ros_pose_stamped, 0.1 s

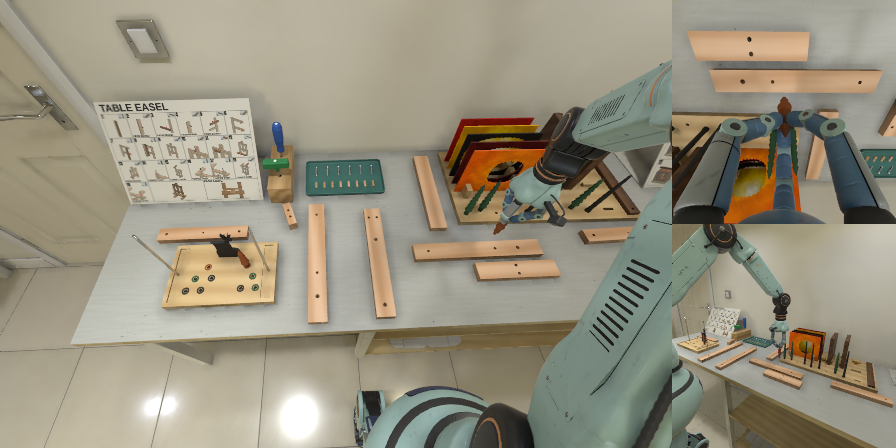R 459 -192 161, 0 0 -100, 41 91 0, 8, tips 0 -10 146, 11 6 146, -11 7 146. Base. Camera 40 213 742, 54 3 -84, 5 -100 0
pose: {position: {x: 0.4588, y: -0.1924, z: 0.1609}, orientation: {x: 0.210, y: 0.978, z: 0.001, w: 0.001}}
gripper: {position: 0.0078}
thumb: {thumb_x: 0.0000, thumb_y: -0.0104, thumb_z: 0.1458}
index: {index_x: 0.0106, index_y: 0.0059, index_z: 0.1461}
middle: {middle_x: -0.0115, middle_y: 0.0065, middle_z: 0.1459}
base: {forward: 0.0000, left: 0.0000, turn_left: 0.000}

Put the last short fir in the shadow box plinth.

pose: {position: {x: 0.4373, y: -0.1437, z: 0.1645}, orientation: {x: 0.202, y: 0.979, z: 0.000, w: 0.000}}
gripper: {position: 0.0000}
thumb: {thumb_x: 0.0000, thumb_y: 0.0036, thumb_z: 0.1378}
index: {index_x: -0.0084, index_y: -0.0050, index_z: 0.1328}
middle: {middle_x: 0.0084, middle_y: -0.0036, middle_z: 0.1329}
base: {forward: 0.0000, left: -0.0002, turn_left: 0.000}
